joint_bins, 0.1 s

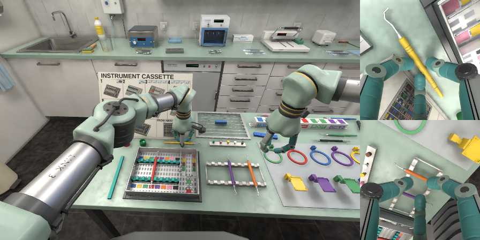R joints 110 53 -114 104 -109 95 24, 482 -313 136, -1 0 -100, -100 8 0, 24, tips 0 -20 146, 17 10 147, -17 10 147. L joints 85 -5 -106 39 -108 92 -167, 620 -14 15, 0 0 -100, -100 7 0, 20, tips 0 18 147, 15 -9 146, -16 -9 147. Torso joints 412. Base. Head 0 40. Camera 112 -3 572, 76 0 -65, 0 -100 0

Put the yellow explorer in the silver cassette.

128 128 128 128 128 128 128 44 128 128 128 128 128 128 128 128 128 128 128 128 128 128 128 128 37 128 128 128 128 128 128 128 128 128 128 128 128 128 128 128
